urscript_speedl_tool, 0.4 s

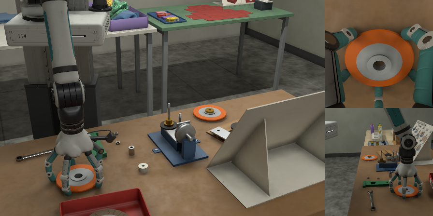R -232 650 875, 0 100 0, -74 0 -68, 121, tips 0 -69 147, 66 -22 146, 41 56 146, -40 54 146, -65 -21 147. Camera 664, 0 45 89, 100 -1 0

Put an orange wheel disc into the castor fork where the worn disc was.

speedl(in_tool([0.002, -0.001, -0.009, 0.00, 0.00, 0.00]), a=5)
rq_move(90)
set_thumb([0.000, 0.039, 0.000])
set_index([-0.064, 0.020, -0.003])
set_middle([-0.033, -0.045, -0.003])
set_ring([0.036, -0.049, -0.005])
set_little([0.064, 0.023, -0.006])
